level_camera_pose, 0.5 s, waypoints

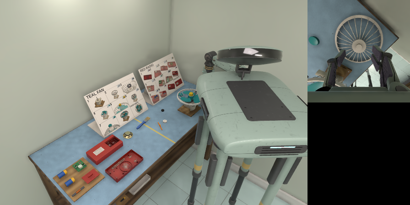R 417 926 1522, 0 100 0, 99 0 -10, 72. Base. Camera 1043, 0 58 81, 100 0 0
R604732630500600500599500490072 B500500500

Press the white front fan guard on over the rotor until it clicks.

R604736630500600500599500489063
